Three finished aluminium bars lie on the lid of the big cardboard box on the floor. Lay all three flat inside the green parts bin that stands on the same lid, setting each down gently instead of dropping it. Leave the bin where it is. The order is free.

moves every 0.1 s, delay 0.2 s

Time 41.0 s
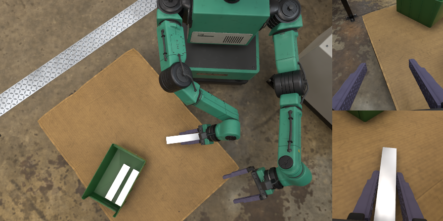C580 R516756267426566490486500599032e507685314 L558720219427562469461500592080e606690311

R491474495499496500500e487480500
R486467493500494500500e483474501
R482463491500492501500
R479464489500491501500
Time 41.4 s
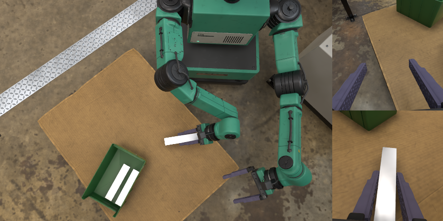C580 R513748265426566486481501598032e503680314 L558720219427562469461500592080e606690311

R478466488500490500500
R481472490501492500500
R487479493500494500500
R493487496500496501500
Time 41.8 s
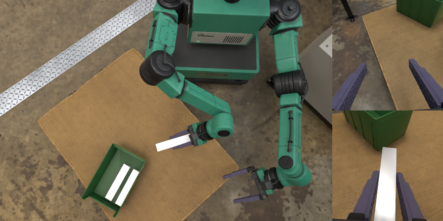C580 R504733260429566475468501595032e492669317 L558720219427562469461500592080e606690311

R497494498
hold
hold
R500499501
